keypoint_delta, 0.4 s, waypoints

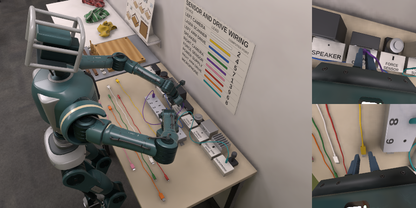R 54 1115 851, -1 100 -2, 80 2 60, 25. L 151 1099 1128, 45 87 23, 45 0 -89, 9. Base. Camera 1167, 0 70 72, 100 0 0

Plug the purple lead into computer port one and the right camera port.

R500500500 L497513499496499508504499492
